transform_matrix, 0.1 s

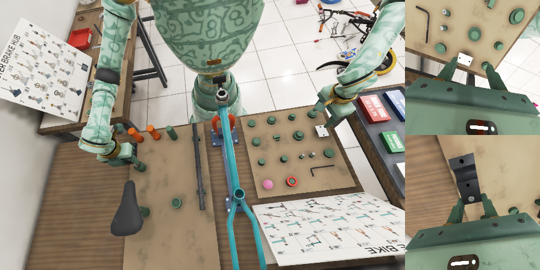R 491 -388 121, 3 1 -100, -1 100 1, 40. L 421 370 133, 0 0 -100, -98 -18 0, 66. Base. Camera 746 -36 787, -44 -7 -90, 10 99 -13
right matrix: -1.000 -0.008 0.028 0.491 -0.008 1.000 0.005 -0.388 -0.028 0.005 -1.000 0.121; gripper: 0.040
left matrix: 0.181 -0.983 -0.003 0.421 -0.983 -0.181 -0.003 0.370 0.003 0.004 -1.000 0.133; gripper: 0.066
base: 0.000 0.000 0.000

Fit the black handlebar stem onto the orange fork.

right matrix: -1.000 -0.008 0.028 0.490 -0.008 1.000 0.004 -0.388 -0.028 0.003 -1.000 0.117; gripper: 0.030
left matrix: 0.052 -0.999 -0.004 0.430 -0.999 -0.051 -0.003 0.403 0.003 0.004 -1.000 0.098
